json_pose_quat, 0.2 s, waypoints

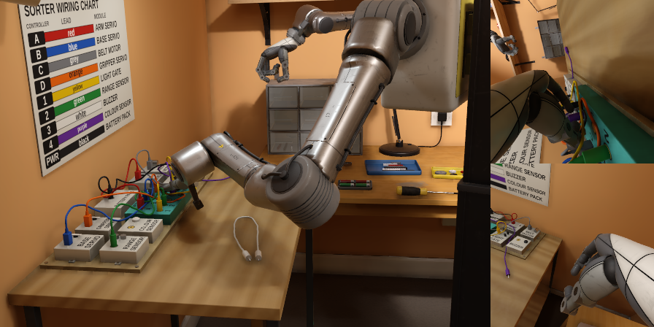R 602 -247 243, -12 32 -94, 94 34 0, 10, tips 17 32 122, 18 69 123, 7 47 80, -11 44 71. L 601 291 58, 86 -6 -50, 5 100 -3, 7, tips 17 -34 122, 18 -68 124, 7 -47 80, -11 -43 71. Base. Camera -345 1419 545, 52 -81 -28, -85 -53 -4
{"right": {"position": [0.602, -0.247, 0.243], "rotation": [0.144, -0.567, -0.805, -0.099], "gripper": 0.010, "thumb": [0.017, 0.032, 0.122], "index": [0.018, 0.069, 0.123], "middle": [0.007, 0.047, 0.080], "ring": [-0.011, 0.044, 0.071]}, "left": {"position": [0.601, 0.291, 0.058], "rotation": [0.497, 0.013, 0.867, -0.027], "gripper": 0.007, "thumb": [0.017, -0.034, 0.122], "index": [0.018, -0.068, 0.124], "middle": [0.007, -0.047, 0.080], "ring": [-0.011, -0.043, 0.071]}, "base": [0.000, 0.000, 0.000]}

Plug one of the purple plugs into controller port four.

{"right": {"position": [0.602, -0.247, 0.242], "thumb": [0.016, 0.032, 0.122], "ring": [-0.011, 0.044, 0.072]}, "left": {"gripper": 0.002, "thumb": [0.018, -0.039, 0.122], "index": [0.019, -0.063, 0.124]}}
